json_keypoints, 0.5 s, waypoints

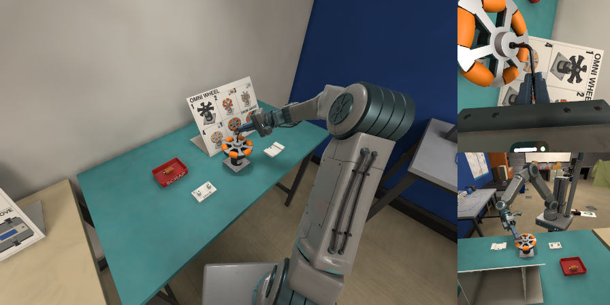R 644 66 170, 32 79 -52, 17 49 85, 4. Base. Head -2 43. Camera 7 147 621, 73 -2 -68, -3 -100 0
{"arm": {"points": [605.0, -28.5, 232.5, 641.6, 60.5, 159.8, 645.8, 72.4, 180.6]}, "base": [0.0, 0.0, 0.000], "head": [-0.033, 0.750]}

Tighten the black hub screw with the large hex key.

{"arm": {"points": [580.8, 5.0, 272.0, 622.5, 42.3, 165.4, 634.3, 54.4, 176.1]}, "base": [0.1, 0.0, 0.001], "head": [-0.035, 0.750]}
